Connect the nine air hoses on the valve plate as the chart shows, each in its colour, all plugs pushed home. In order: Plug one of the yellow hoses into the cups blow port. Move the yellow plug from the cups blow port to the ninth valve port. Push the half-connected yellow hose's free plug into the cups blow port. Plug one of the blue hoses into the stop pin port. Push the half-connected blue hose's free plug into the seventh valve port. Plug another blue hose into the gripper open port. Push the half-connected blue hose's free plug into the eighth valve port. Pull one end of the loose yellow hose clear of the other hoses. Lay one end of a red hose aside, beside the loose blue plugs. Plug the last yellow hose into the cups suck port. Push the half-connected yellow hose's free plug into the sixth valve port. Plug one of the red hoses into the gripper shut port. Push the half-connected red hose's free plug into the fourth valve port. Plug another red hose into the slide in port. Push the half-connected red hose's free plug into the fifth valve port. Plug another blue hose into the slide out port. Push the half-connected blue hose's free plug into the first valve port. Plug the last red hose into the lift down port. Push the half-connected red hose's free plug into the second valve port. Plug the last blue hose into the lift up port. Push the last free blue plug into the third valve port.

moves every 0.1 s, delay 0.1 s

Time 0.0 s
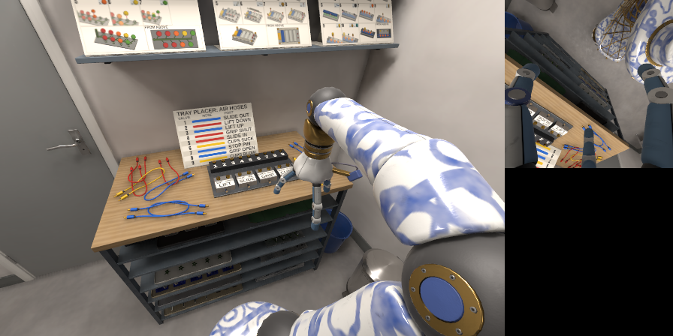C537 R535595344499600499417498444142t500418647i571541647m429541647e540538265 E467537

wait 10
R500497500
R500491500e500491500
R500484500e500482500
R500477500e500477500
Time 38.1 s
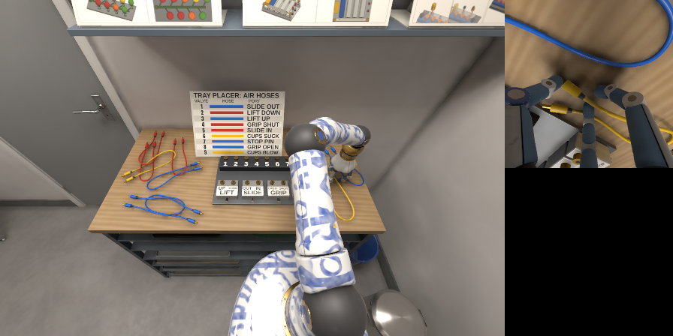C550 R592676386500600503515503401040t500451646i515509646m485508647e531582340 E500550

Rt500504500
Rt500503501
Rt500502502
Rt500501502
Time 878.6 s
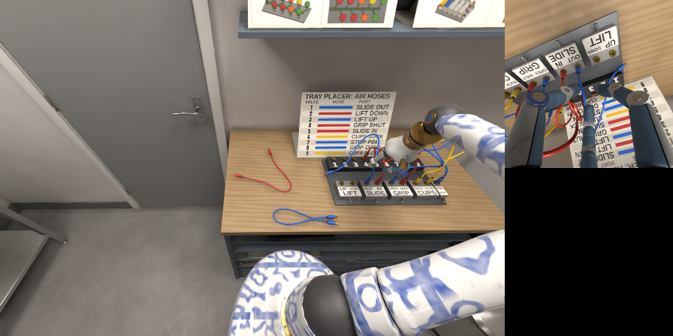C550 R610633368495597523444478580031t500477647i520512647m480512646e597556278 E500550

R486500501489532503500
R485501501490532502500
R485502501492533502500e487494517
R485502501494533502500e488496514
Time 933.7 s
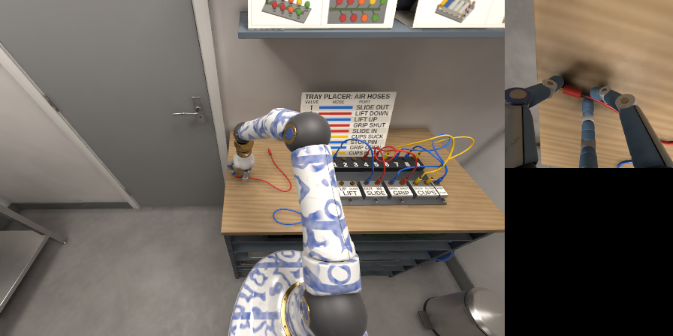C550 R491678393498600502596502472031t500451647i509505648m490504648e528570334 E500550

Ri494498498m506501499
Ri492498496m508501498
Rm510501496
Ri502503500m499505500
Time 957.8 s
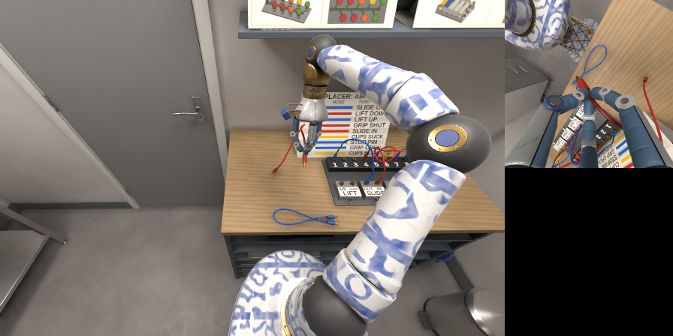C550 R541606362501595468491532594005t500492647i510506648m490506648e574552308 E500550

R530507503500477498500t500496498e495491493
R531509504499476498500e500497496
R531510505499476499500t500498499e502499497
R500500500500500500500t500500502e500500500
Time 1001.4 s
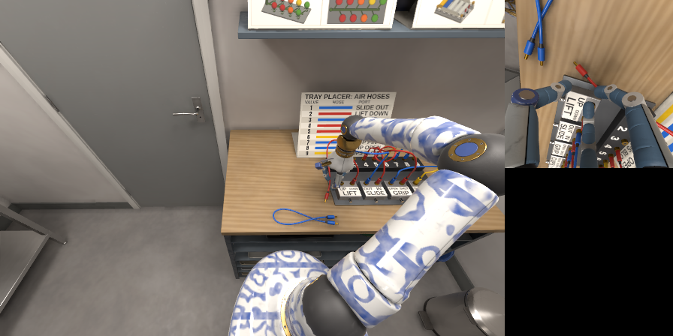C550 R577659371507600494524504597031t500464646i515509646m485509647e583558306 E500550

R495508503492516487500
R495508503492516486500
R495510503492516485500
R496513502494515485500
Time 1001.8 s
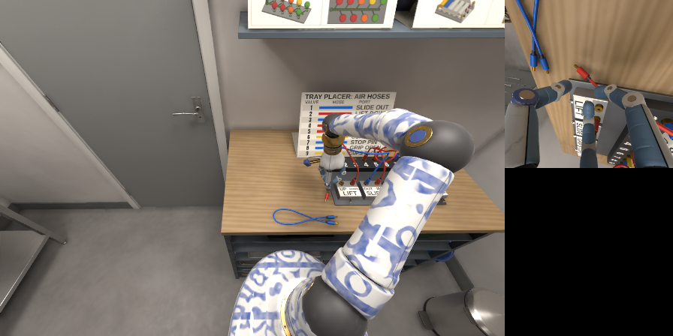C550 R576662373522595478548509587031t500464646i515509646m485508647e574563319 E500550

R500520498496511488500e490518521
R503524494497507492500
R504517495498504496500
hold
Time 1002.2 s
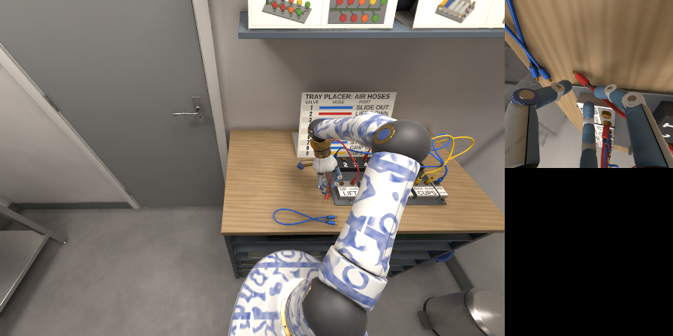C550 R576671371532589468562506578031t500464646i515509646m485508647e571569325 E500550

hold
hold
R501506499505497496500
R502512498508495492500
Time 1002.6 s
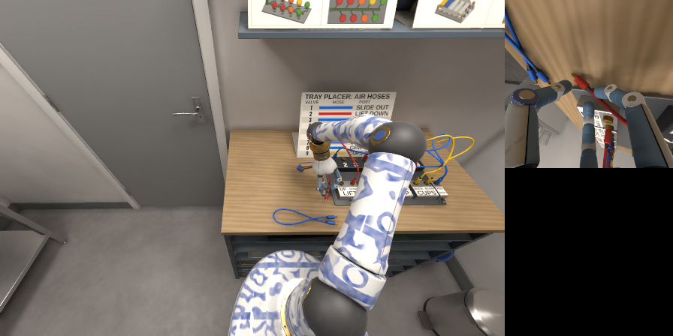C550 R577672371533589468562505578031t500464646i515509646m485508647e571568325 E500550

R502512497506496494500
R503509499
R503506499
R503504498
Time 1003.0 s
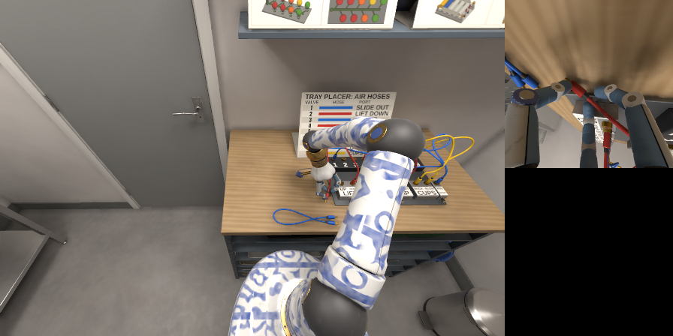C550 R578677371540588476558495581031t500464646i515509646m485508647e570568326 E500550

hold
R501501500
Rm499501500
Rm499502500
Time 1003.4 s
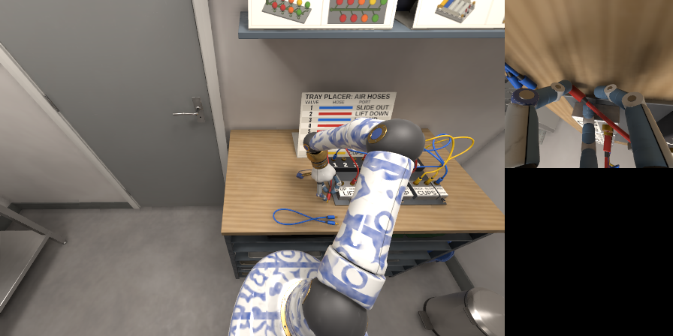C550 R578677370541588476558495581031t500464646i515509646m485507646e570568326 E500550

Rm499504501
Rm498505502
Ri496498500m499504501
R501500500500500500500m505500500
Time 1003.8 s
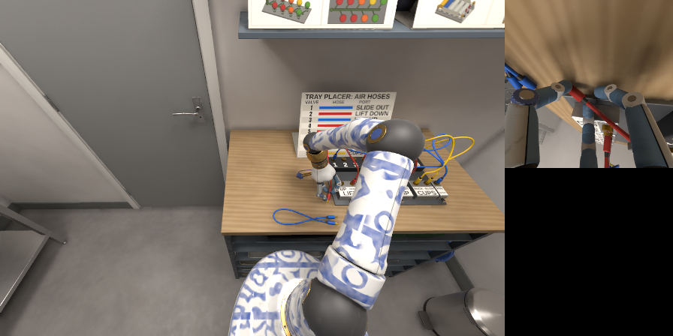C550 R578677370541588476558495581031t500464646i515509646m485508647e570568326 E500550

Rm505500500
Ri497498500
Ri497498500
Ri497498500
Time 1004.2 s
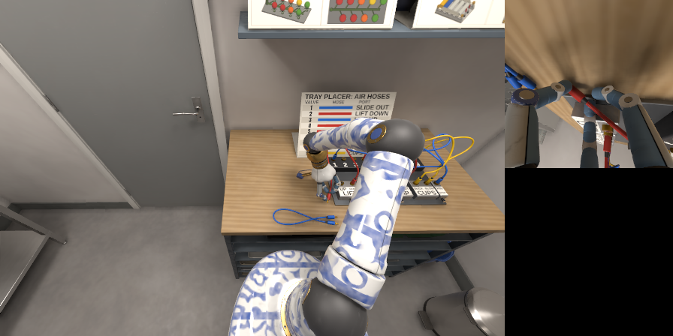C550 R579677370541588476558495581025t500464646i511507647m490508647e570568326 E500550

Ri496498500
hold
Ri498499500
hold
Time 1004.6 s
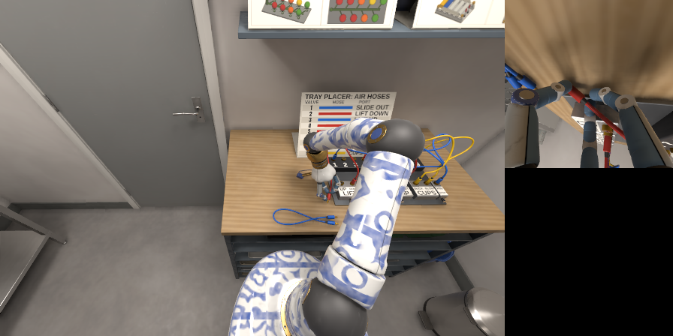C550 R579677370541588476558495581022t500464646i507505647m490508647e570568326 E500550

hold
hold
R498499500494504505500
R497498501488508510500
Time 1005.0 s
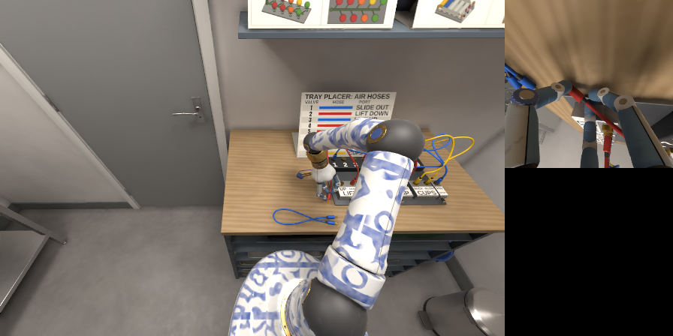C550 R578677370538588473560499580022t500464646i507504647m490508647e571569326 E500550

R497498501486510512500
R498498500485511512500
R498498500485511512500
R499499501485510512500
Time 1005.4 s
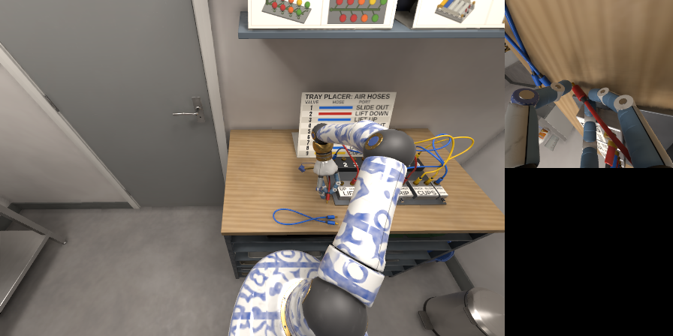C550 R577676370516585450569526567022t500464646i507504647m490508647e574581331 E500550

R501500501485510511500
R502501501486509510500
R501501501490506507500
hold
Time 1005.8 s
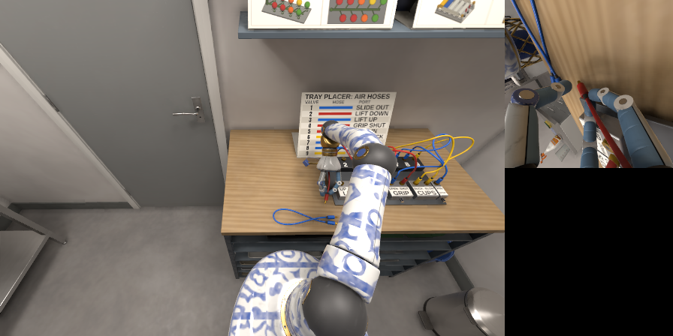C550 R576676370498576435571547552022t500464646i507504647m490508647e575596336 E500550

R500500499
hold
hold
hold
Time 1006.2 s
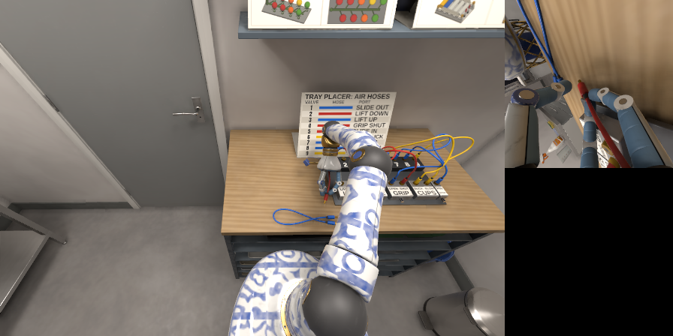C550 R577676370497575434571548551022t500464646i507504647m490508647e575597336 E500550

hold
Rt500505502m503496500
hold
Rt500506502m503496500
Rt500509500
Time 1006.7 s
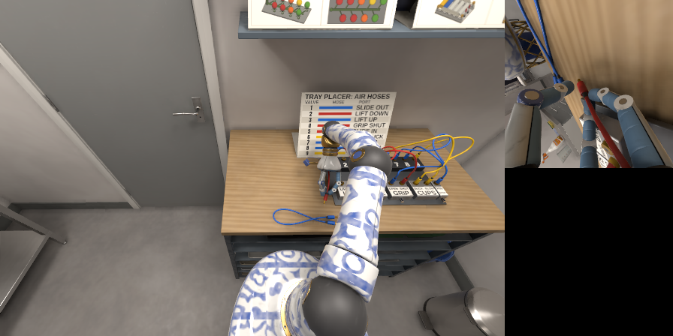C550 R577676370497575434571548551017t500469648i507504647m492505647e574597336 E500550

Rt500510499
Rt500510499
Rt500506499
hold
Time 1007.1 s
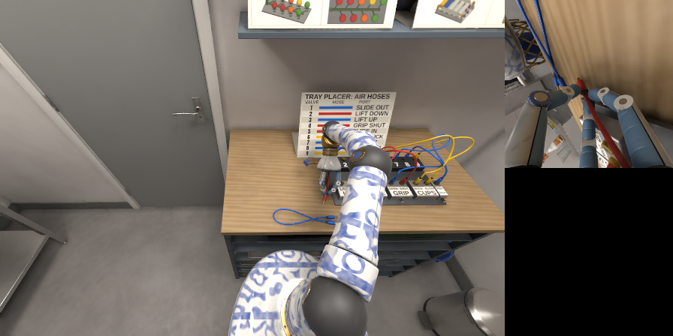C550 R577676370497575434571548551009t500480647i507504647m492504647e574597336 E500550

hold
hold
Rt500507500
hold
Rt500507500
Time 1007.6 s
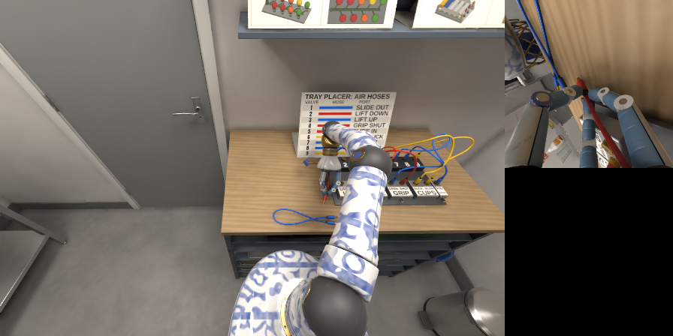C550 R577676370497575434571548551007t500483648i507504647m492505647e574597336 E500550

Rt500508499m501498499
Rt500509497
Rt500511496m502496497
Rt500511495m503495497
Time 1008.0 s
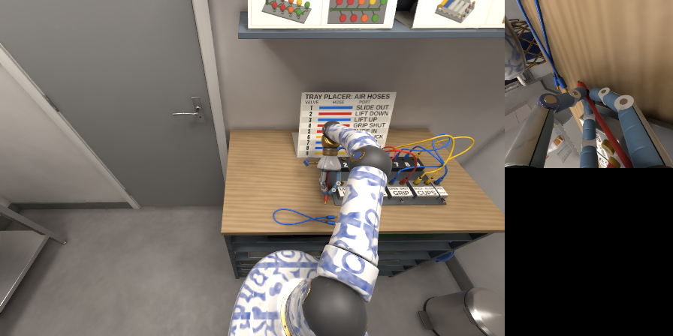C550 R577676370497575434571548551005t500488648i507506647m492506647e574597336 E500550

Rt500510494i499497499m504493496
Rt500506495i499495498m505491496
Rt500504496i498493497m504489496
hold
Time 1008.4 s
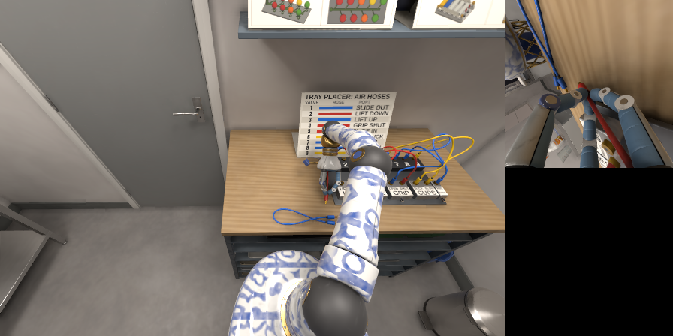C550 R577676370497575434571548551004t500488647i508505647m493505646e574597336 E500550

hold
hold
R489488501508502506500e514481488
R478476502515503513500e522462476
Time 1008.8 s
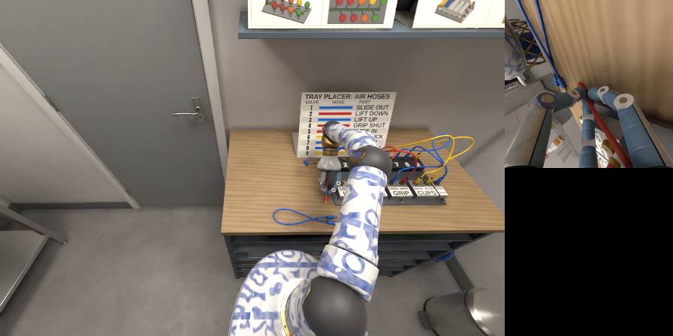C550 R576676370497575434571548552004t500486647i509502646m493503646e577594334 E500550

R473467500518504516500e523454469
R471466500517506515500e521458467
R471467503516510513500
R473468507514514510500
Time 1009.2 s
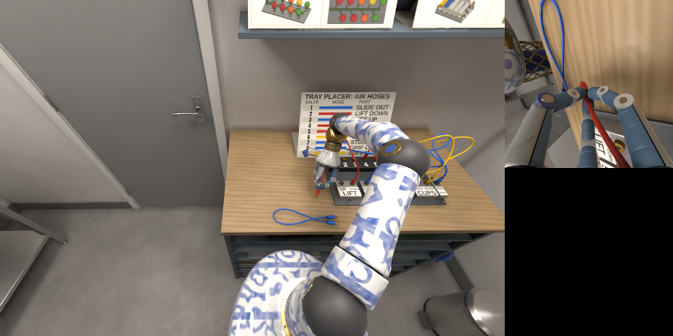C550 R564663371477587456565548559004t500486647i509502646m492503646e585576321 E500550

R477470510511517506500
R480471513507519503500
R484474515504521501500
R485478516502522500500
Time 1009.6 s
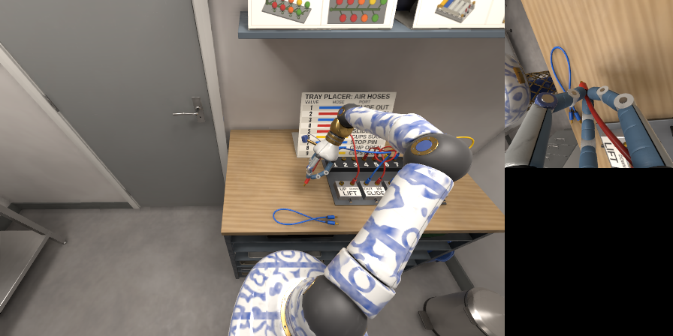C550 R555650377463590476576544548004t500486647i509502646m492503646e584566314 E500550

R486480517502522500500
R487480517501522500500
R490480517500522500500e494489494
R494480518500522499500e494490495
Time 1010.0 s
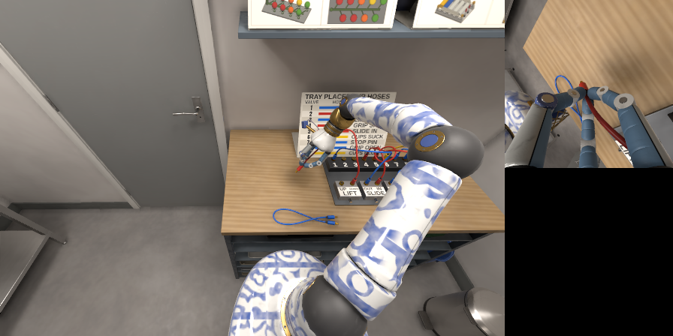C550 R550642384458590490588543522004t500486647i509502646m492503646e581560312 E500550

R499480520500521499500
R503480522500521498500
R509479524500522496500
R514479525500522495500
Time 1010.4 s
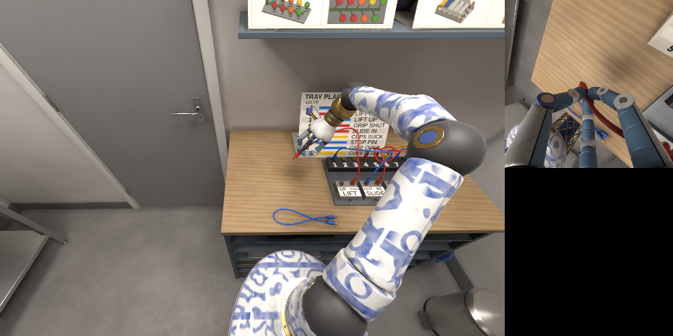C550 R551634393459591503591541493004t500486647i509502646m492503646e576557311 E500550

R516480524500522495500
R516481523500521495500
R514484518500517496500
R510489512500512497500
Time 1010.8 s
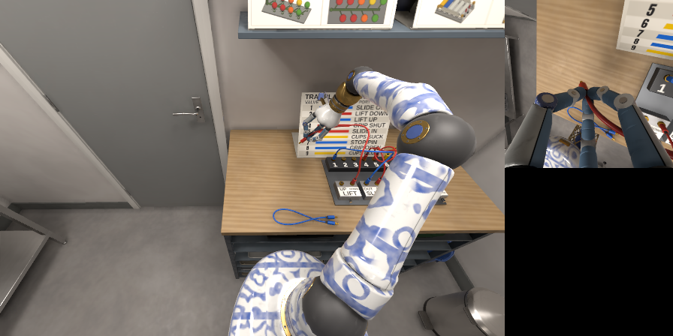C550 R558625403468594513587534465004t500486647i509502646m492503646e572555313 E500550

R505495506500507498500
R502498502
hold
hold
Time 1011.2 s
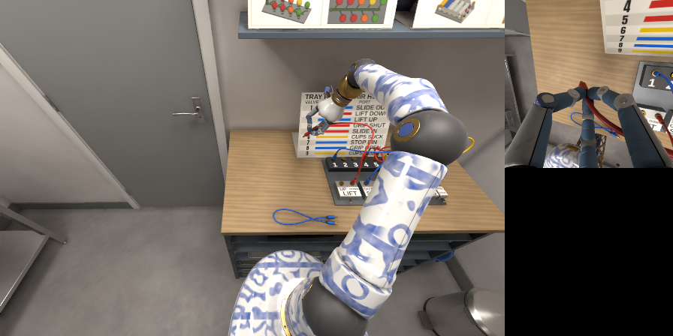C550 R560623405472595516585533458004t500486647i509502646m492503646e571555313 E500550

hold
B500494500
B500484500
B500473501
B500463501
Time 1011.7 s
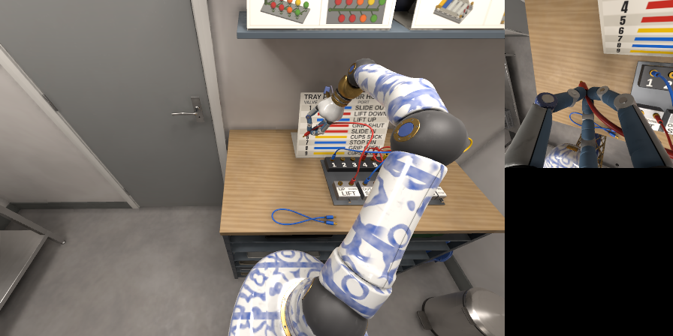C550 R560623405472595516585532458004t500486647i509502646m492503646e573555313 E500550

B500456501
B501451500
B501448500
B500449501
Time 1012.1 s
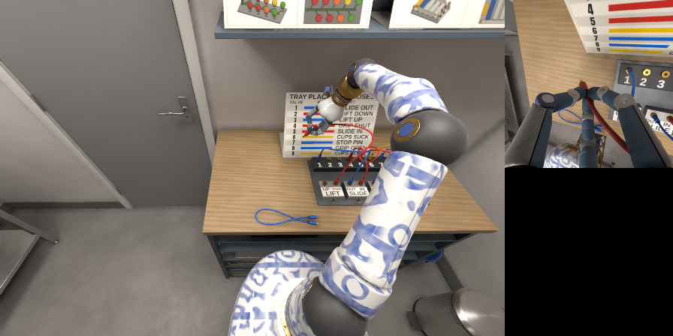C550 R560623405472595516585532458005t500486647i509502646m492503646e574555314 E500550

B500453501
B500459501
B500467501
B500478500
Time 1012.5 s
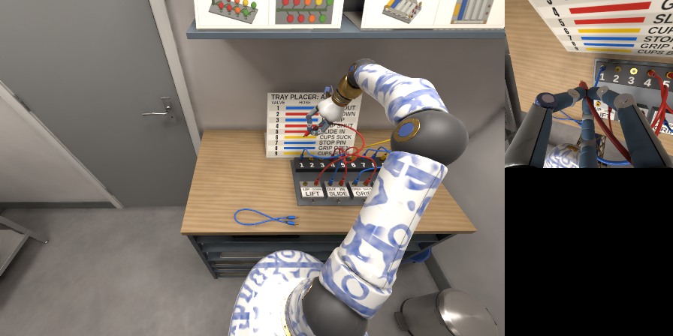C550 R560624405471595516585533458005t500486647i509502646m492503646e572555313 E500550

hold
hold
hold
hold
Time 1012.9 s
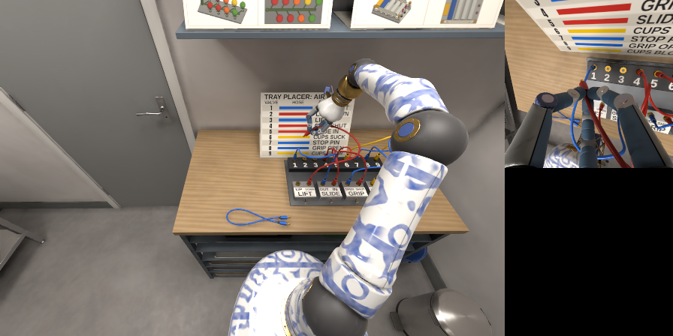C550 R560623405472595516585532458005t500486647i509501646m492503646e571555313 E500550

hold
hold
hold
hold
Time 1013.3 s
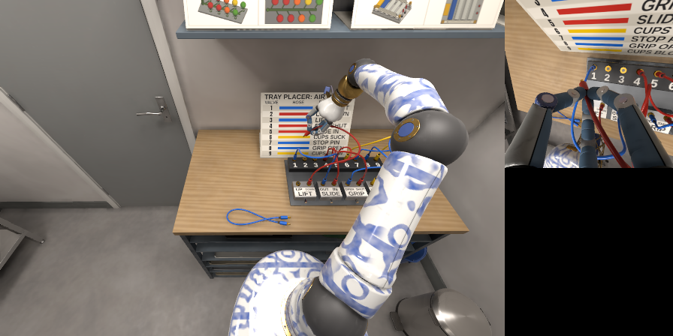C550 R560623405472595516585532458005t500486647i509501646m492503646e571555313 E500550

R500508503495504492500
R500519506490508485500
R499526508488509481500
R501529507488509480500
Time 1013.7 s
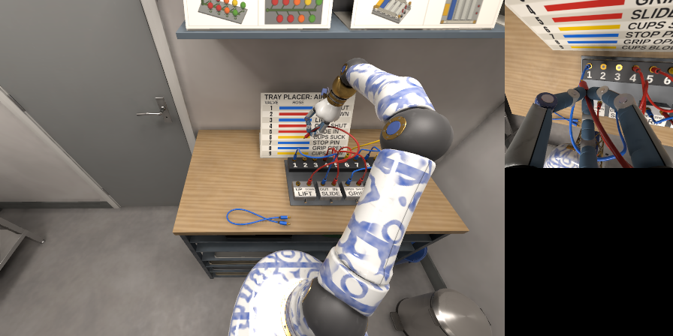C550 R561628406485599509585517450005t500486647i509501646m492503646e564558321 E500550

R502533506489510480500
R501537507490510480500
R500535507492508483500
R500528505495506487500
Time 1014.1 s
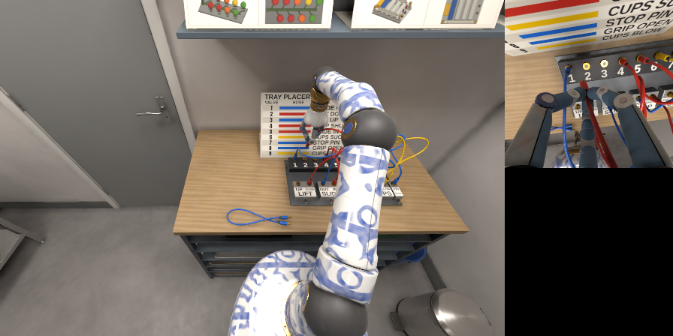C550 R562642409512599493578486438005t500486647i508501646m492503646e553570333 E500550

R500515502498503492500
hold
R500500500
hold
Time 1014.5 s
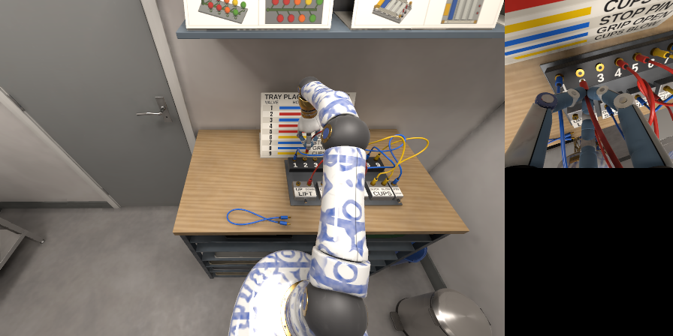C550 R562648409521597489573477436005t500486647i509501646m492503646e550573335 E500550

hold
hold
R501500500
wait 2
R500500500
